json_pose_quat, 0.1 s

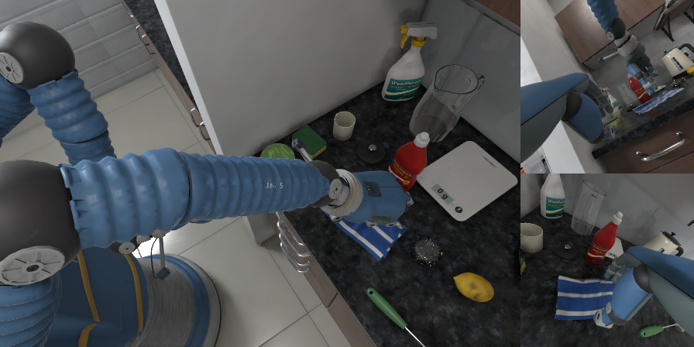R 804 -281 74, 0 2 -100, 94 -34 -1, 100, tips 26 12 198, 42 138 200, 11 138 199, -18 65 107. L 579 -77 87, 77 0 -64, -64 0 -77, 34, tips 26 -45 198, 42 -105 200, 11 -104 199, -19 -64 106. Camera 488 -458 865, 17 46 -87, 85 -52 -10
{"right": {"position": [0.804, -0.281, 0.074], "rotation": [0.007, -0.818, -0.575, -0.004], "gripper": 0.100, "thumb": [0.026, 0.012, 0.198], "index": [0.042, 0.138, 0.200], "middle": [0.011, 0.138, 0.199], "ring": [-0.018, 0.065, 0.107]}, "left": {"position": [0.579, -0.077, 0.087], "rotation": [0.301, -0.640, 0.641, -0.298], "gripper": 0.034, "thumb": [0.026, -0.045, 0.198], "index": [0.042, -0.105, 0.200], "middle": [0.011, -0.104, 0.199], "ring": [-0.019, -0.064, 0.106]}}

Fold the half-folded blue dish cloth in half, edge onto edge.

{"right": {"position": [0.806, -0.281, 0.071], "rotation": [0.002, -0.876, -0.483, 0.003], "thumb": [0.027, 0.012, 0.198]}, "left": {"rotation": [0.301, -0.639, 0.642, -0.299], "thumb": [0.026, -0.044, 0.198], "ring": [-0.019, -0.065, 0.106]}}
